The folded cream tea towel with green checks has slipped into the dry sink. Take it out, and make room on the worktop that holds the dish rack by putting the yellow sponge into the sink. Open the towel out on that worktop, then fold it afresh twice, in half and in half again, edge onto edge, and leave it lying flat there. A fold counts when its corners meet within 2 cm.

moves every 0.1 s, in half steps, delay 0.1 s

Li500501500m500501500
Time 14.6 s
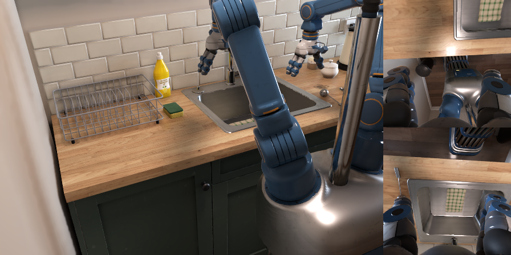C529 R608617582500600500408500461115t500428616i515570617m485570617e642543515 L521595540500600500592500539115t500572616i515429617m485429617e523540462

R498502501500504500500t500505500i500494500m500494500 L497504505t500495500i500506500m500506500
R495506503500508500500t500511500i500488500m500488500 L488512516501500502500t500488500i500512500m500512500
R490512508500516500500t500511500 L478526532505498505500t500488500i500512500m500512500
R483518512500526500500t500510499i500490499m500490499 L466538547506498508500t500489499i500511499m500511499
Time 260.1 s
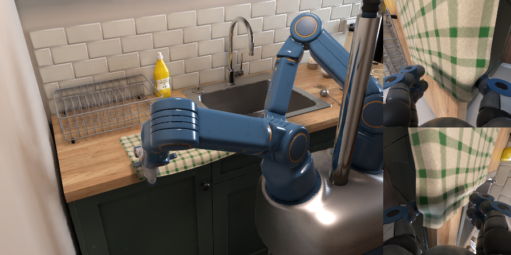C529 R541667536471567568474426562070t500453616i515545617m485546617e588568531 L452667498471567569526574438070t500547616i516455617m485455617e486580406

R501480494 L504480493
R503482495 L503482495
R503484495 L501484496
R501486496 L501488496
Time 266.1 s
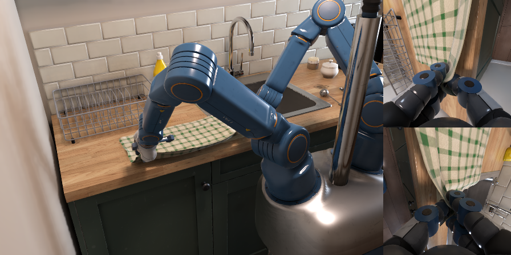C529 R540652539476579557470438572000t500496616i517507619m481505618e605555529 L451652501477579557530562427000t500506616i518495618m484492620e498554429

R483464535481500493500 L484458533481500493500
R481458543478500490500 L482456541478500490500
R478456548474500488500 L480456547474500489500
R475460552472500487500 L477462550470500489500
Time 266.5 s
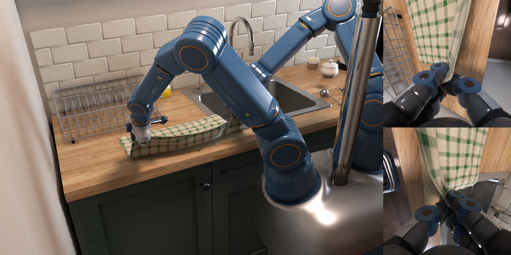C529 R536643548482588543466453582000t500496616i518507619m481505618e611555532 L447643509483588544534547419000t500506616i518495618m484492620e501550444

R475468553470500489500 L475468552468498488500
R474480555472498489500 L477480554470498489500
R476494556474498489500 L478494556474500489500
R477510554478500490500 L478510554478500490500
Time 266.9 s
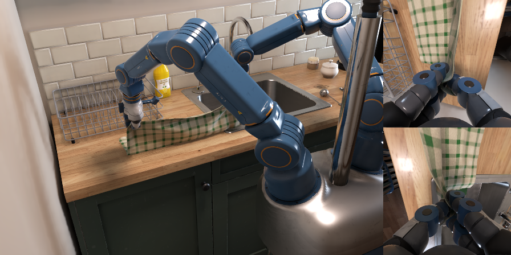C529 R530637560490597523463475589000t500496616i518507619m481505618e608564539 L441637521491597522538524411000t500506616i518495618m484492620e493557458

R475522552482500491500e461562534 L477522550481500493500e462560565
R478530546485500494500 L481530545485500494500
R482534541489500495500 L482534539489500495500
R486534534491500496500 L488534534491500496500
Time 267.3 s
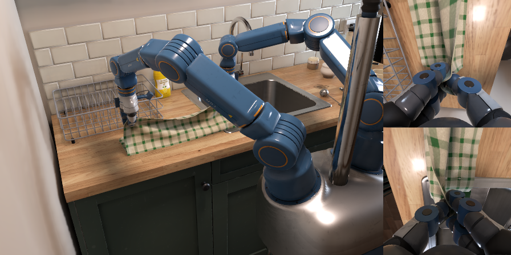C529 R525642571496600508462491592000t500496616i518507619m481505618e599577545 L436642532496600509539509408000t500505616i518495618m484492620e486570471

R489532526495500497500 L490532524492500498500
R491524518497500497500 L492524517496500499500
R496512509498500500500 L496514509498500500500
R499504504 L499504504
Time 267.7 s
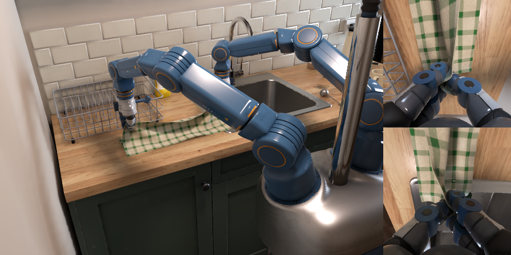C529 R522649577499600503461497592000t500496616i518507619m481505618e594584546 L434649537498600504539504408000t500505616i518495618m484492620e484578478

R500500500
hold
hold
hold
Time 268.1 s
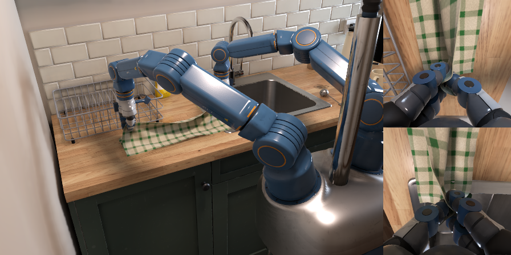C529 R522649577498600503461496592000t500496616i518507619m481505618e594584546 L434649538498600503539504408000t500505616i518495618m484492620e484578478

hold
hold
R500498500
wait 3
R500502502 L498502501
R499508506 L496508507
R495518513498500500500 L495518513
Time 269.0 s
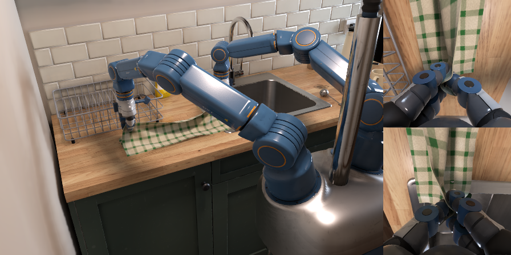C529 R522650578498600503462496592000t500496616i518507619m481505618e594585547 L434650539498600504539504408000t500505616i518495618m484492620e484579479

R494524517 L491526518
R493526519499500498500 L491530520
R493526519 L491528518
R494524515500500500500 L492526515
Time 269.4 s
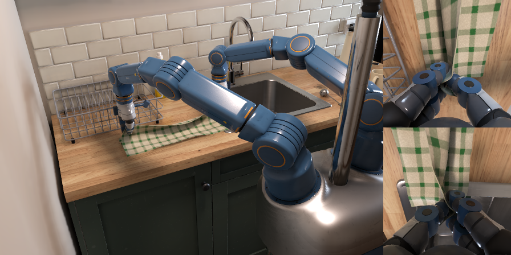C529 R521655581500600502462498592000t500496616i518507619m481505618e591590547 L432655543498600503539504408000t500505616i518495618m484492620e483584483

R495522511 L493524513
R496522509 L493522511
R496520509 L496520509
R498514508 L499514506
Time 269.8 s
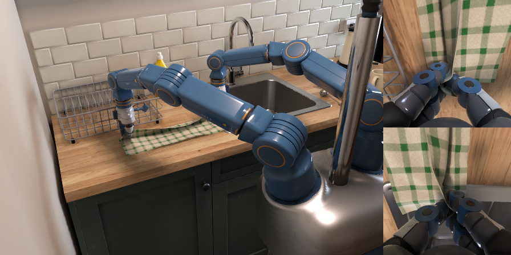C529 R519660584499600502461498592000t500496616i518507619m481505618e588595547 L430661545498600503539504408000t500505616i518495618m484492620e482591487

R499508506 L499508504
hold
L500500500
hold
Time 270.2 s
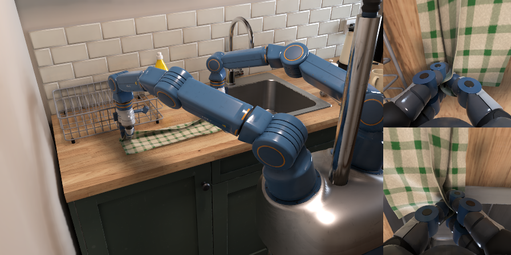C529 R519662585499600502461498592000t500496616i518507619m481505618e586597547 L430663546498600503539504408000t500505616i518495618m484492620e482594488

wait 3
R502500499
R505500497 L499498498
R507500496 L497498497
R507500496 L497498497
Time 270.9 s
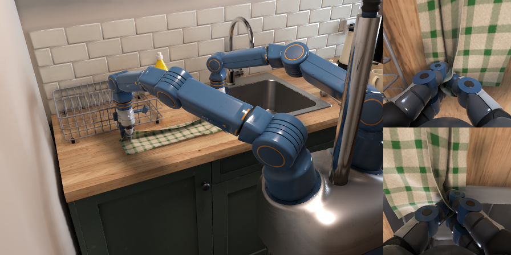C529 R520662585499600502461498592000t500496616i518507619m481505618e588596547 L430662546498600503539504408000t500505616i518495618m484492620e482594488

R505500495
R505498497 L496498499
hold
hold
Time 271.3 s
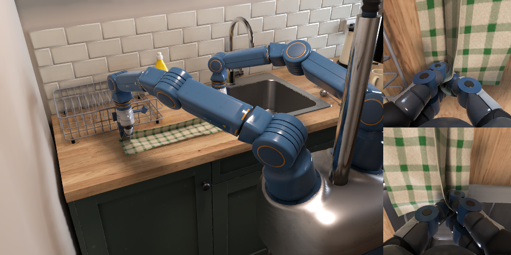C529 R521662584499600502461498592000t500496616i518507619m481505618e589595548 L429662546498600504539504408000t500505616i518495618m484492620e482595488

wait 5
R500500500t500513490i498487492m502491495 Lt500487490i498509495m501512493
R500500502t500502497i498497497m502500499 L500498502t500498496i498500499m501503497
R499498504t500487500i498509499m502510500 L499498504t500512500i497490499m501493498
R499498506502500500500t500481501i497512498m505516500 L499498506t500515500i496486499m501490497
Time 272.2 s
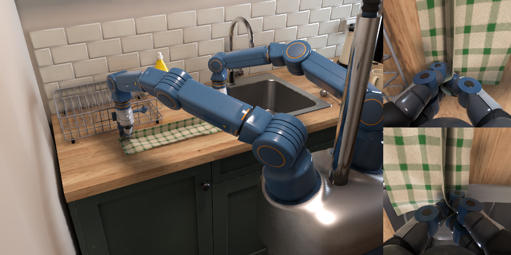C529 R521662585499600502462498592000t500495615i518508619m480505618e588596548 L429662546498600503539504408000t500506615i519494618m484491620e482595489

R499498506t500480501i497517499m506519499 L499498506502500500500t500519501i496481499m501484499
R497498505501500502500t500485500i498515501m503516500 L499500506t500514500i498484500m501487499
R497498505503500503500t500493500i499508500m501510500 L497498505t500508500i500490500
R497498505 L499498506502500500500t500503500m500496500
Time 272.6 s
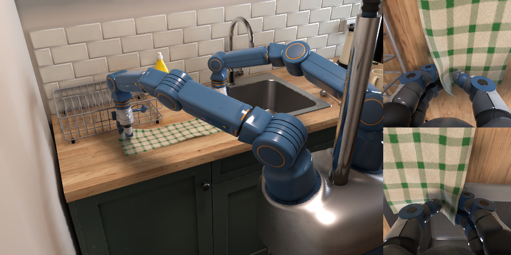C529 R520662586498600503462496592021t500477616i515521618m485520617e588596547 L428662548498600504539505408021t500523616i515480617m485480617e483597490

R499496506504500501500m500502500 L499498506504500501500
R497496503508500502500 L497498503507500504500
R497496505515500506500 L497498503513500505500
R497496505520500509500e525474506 L499496506519500507500
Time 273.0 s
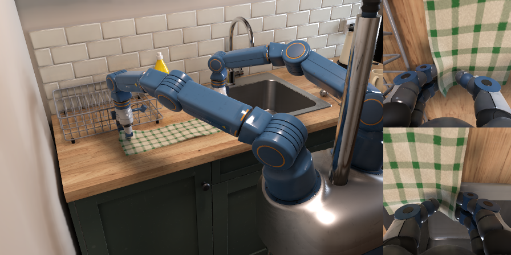C529 R519661588497600507462493592024t500476616i515522617m485523617e588595547 L428662549497600507539508408025t500525616i515477617m485477617e482596489

R499498506522500510500 L499496506522500510500
R498498508522500510500 L499498506522500510500
R498496508520500509500 L497498505520500509500
R497498505518500509500 L497498505520500509500
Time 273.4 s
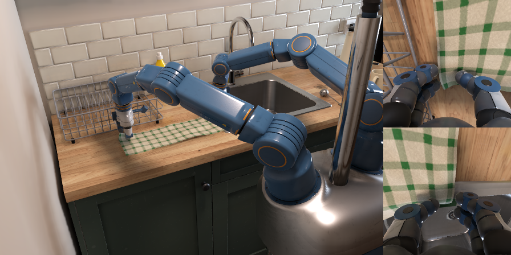C529 R519661589490596525463473589024t500476616i515522617m485523617e594587548 L427662551490596524537527411025t500525616i515477617m485477617e481586480

R496498507517500508500 L497498505519500507500
R498496508517500506500 L499498506517500506500
R499498506513500505500 L497498503515500506500
R499498504509500504500 L499498504509500504500
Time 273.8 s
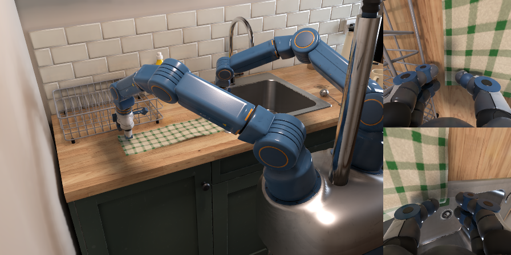C529 R518661591485591537465460584024t500476616i515522617m485523617e595584546 L427661552484591537535541416025t500525616i515477617m485477617e480583475

R500500502 L500498502505500503500
hold
hold
hold
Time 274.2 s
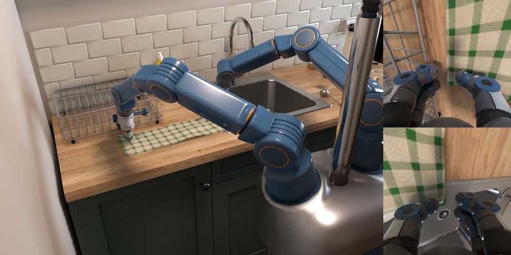C529 R518661592483590540465457583024t500476616i515522617m485523617e595583546 L426661552483590541535544417025t500525616i515477617m485477617e480582474

R503490497502500500500t500495500i500506500m500505500 L503492497t500506500i500494500m500494500
R506478493t500489500i500511500m500511500 L504482491t500511500i500488500m500488500
R513460489500500500500t500488500i500513500m500512500 L508470483t500516500i500483500m500483500
R522450487498500500500m500510500 L513460481498498500500t500515500i500485500m500485500
